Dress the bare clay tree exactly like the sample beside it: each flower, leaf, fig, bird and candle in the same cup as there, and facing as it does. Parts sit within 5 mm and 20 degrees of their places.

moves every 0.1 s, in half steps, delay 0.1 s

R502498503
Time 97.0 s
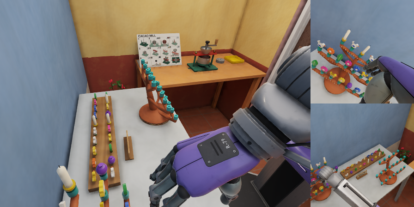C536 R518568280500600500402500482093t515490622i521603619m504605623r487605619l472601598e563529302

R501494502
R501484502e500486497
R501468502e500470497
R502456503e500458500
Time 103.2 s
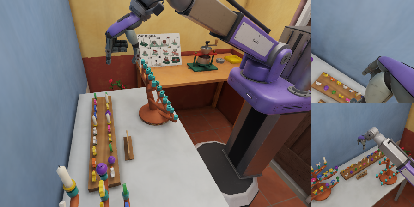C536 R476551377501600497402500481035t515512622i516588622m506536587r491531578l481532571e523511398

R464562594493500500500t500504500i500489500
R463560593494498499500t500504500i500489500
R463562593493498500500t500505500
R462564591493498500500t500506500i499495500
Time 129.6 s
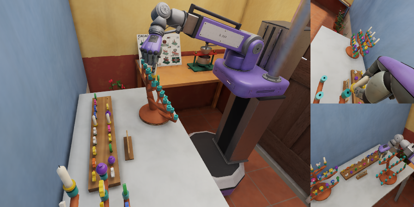C536 R502574414498600492473491404000t516536622i516560622m507532570r492529564l483531556e530533453

R506504508t502518492i502490497
R506508505
R504510502
R501510502
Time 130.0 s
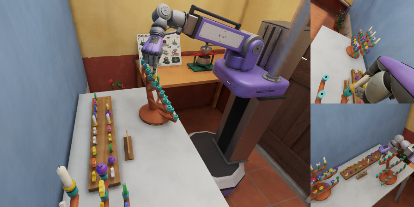C536 R503575415498600492473491404000t516537622i516562622m507532570r492529564l483531556e531534454

R498510501
R498510501
R498510501t502516494i501487497
R501508502
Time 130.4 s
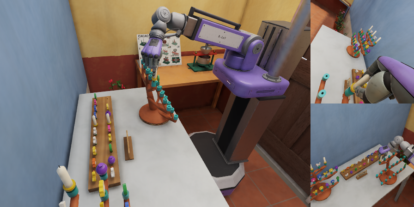C536 R503578414498600492473491404000t516538621i516562622m507532570r492529564l483531556e531536454

R501506502
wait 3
R501500502t501511496i501492498
Rt500503499i500498500r500500499
R500500503t500499500i500501500r500500501
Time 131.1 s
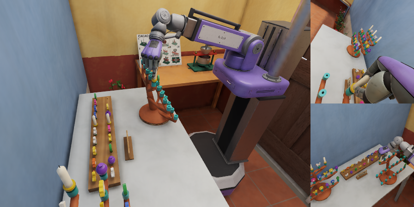C536 R503579414498600492473491404000t516537622i516561622m507532570r492529564l483531556e531538454

Rr499500500
Rt500499500r500500499
R501496502i500501500r500500499
R502484503t500497500i499504501
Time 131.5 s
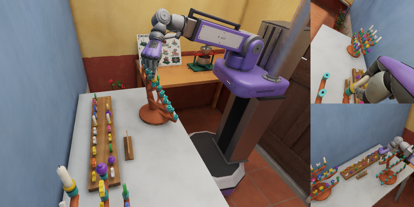C536 R503580414498600492473491404000t515535622i516563622m507532570r492529565l483531556e531538454

R502468503t500491500i499507501m500501507r500500503l500500502
R501452502t500490500i499508501m500501506r499501507l499500508
R499446498i500504500m500502511r499501505l499500507
R489466505501502504500t500497500m500502507r499500503l499501509
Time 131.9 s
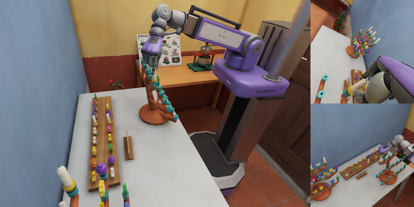C536 R503574415497600492473491404009t515527622i515569623m507533575r492529568l483530559e531533454

R474494519503506510500m500501504r500501503
R456526534503514510500m499501503r500501503l500501505
R443548544503520508500m499501503r500501503l500502505
R428556551499524498500r500501503l501501502
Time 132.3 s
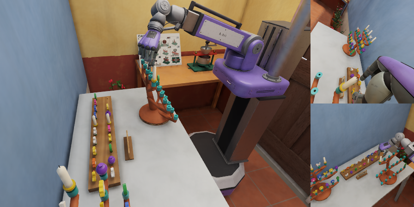C536 R497572418492599494469491405013t515524622i515570623m507534582r492530574l482531567e530532455

R419556555497528490500m500501503r500501503l501501502
R412556559494528485500m500501503
R412560559493530483500
R415560561492530486500l500500501
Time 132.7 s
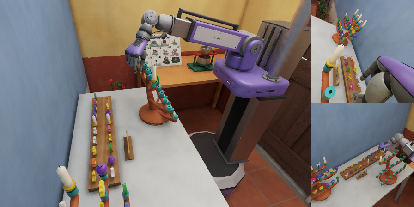C536 R479585430498600492449492414014t515524622i515571623m506536586r492532578l482532570e513544465

R418560561493530487500
R418560561492530489500
R415562561492532489500
R415560561493532490500
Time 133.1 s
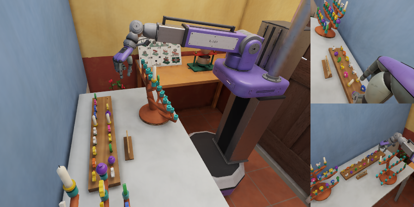C536 R464597440505599486434493425014t515524622i515571623m506536586r492532578l482532570e502552473

R414560559494532492500
R414562559494530495500
R413562557495530496500
R413562557495530496500
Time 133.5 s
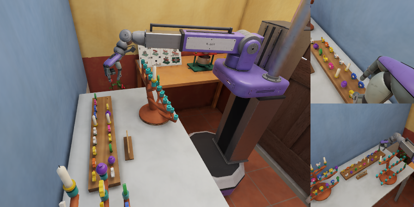C536 R447610452509598480419495442014t515524622i515571623m506536586r492532578l482532570e488563482

R416562558492530496500
R419564555493528497500
R422564553493526497500
R425564544495524496500
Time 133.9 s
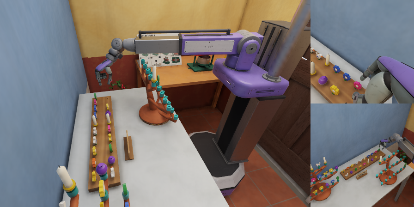C536 R429623464508596473409496460014t515524622i515571623m506536586r492532578l482532570e474575491

R431562535496520498500
R442554522498512501500
R457546516
R473534510
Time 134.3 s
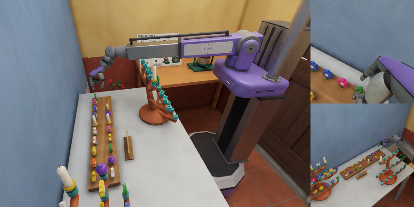C536 R415636471506595469404497472014t515524622i515571623m506536586r492532578l482532570e462587496

R485524506500502500500
R494512502
hold
hold
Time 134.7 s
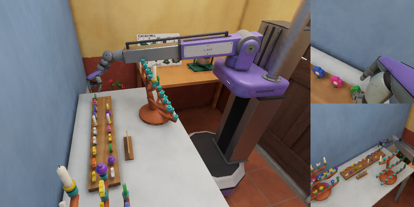C536 R410642472506595469404497473014t515524622i515571623m506536586r492532578l482532570e458592497

hold
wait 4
R502512499t500505499i500499500
R502526499t500506499i500497500
R500536497t500506500
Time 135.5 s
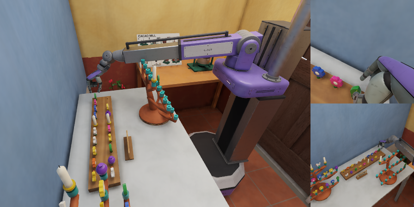C536 R410644472506595469404497473012t515526622i515570623m506536586r492532578l482532570e458594497

R499534498t500504500i500497500
R500528500t500503500i500497500
R501518502t500504500i500496500
R504508502t500504500i501496499
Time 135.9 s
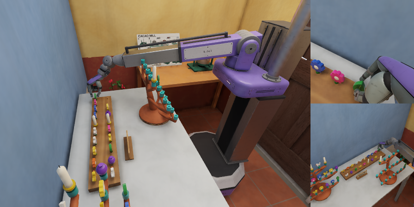C536 R410650472506595469404497473005t515531622i515567623m506536586r492532578l482532570e458599497

R503502500t500504500i501495499
Rt500504500i500499500
Ri499503501
Rt499504500i499502500
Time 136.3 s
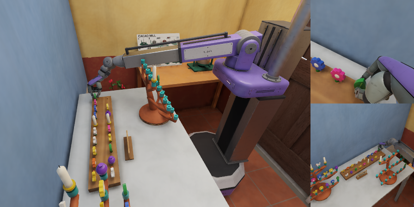C536 R410651472506595469404497473000t515536622i516562622m506536587r492532578l482532570e458600497

Rt499504500i500498500
Rt500504500i500499500
Rt500499500
Ri500498500
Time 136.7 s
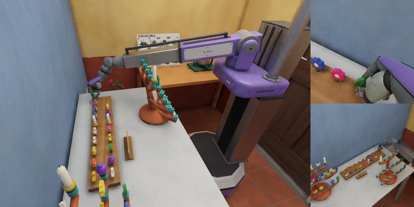C536 R410651472506595469404497473000t515539623i516563622m506536587r492532578l482532570e458600497

Ri501496499
Ri501495499
hold
Rt501505498i500501500
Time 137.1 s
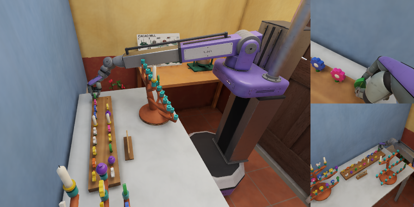C536 R410651472506595469404497473000t515537623i516560622m506536587r492532578l482532570e458600497

Rt501511495i500496499m500499497r500499496l501500497
Rt502515493i501490497m500498496l502499496
Rt502513495i502487497m500498496r500499496
Rt501511496m501498496r500499496l502499496
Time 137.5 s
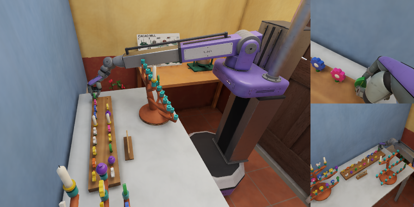C536 R410651472506595469404497473000t515540621i516561622m506536585r492531576l482532568e458600497

Rm501498496r500499496l501499496
Rt501513495i501490497m500498496r500499496l501499496
Rm500499496r500499496l501500496
R503496500m500499496r500499496l501500497
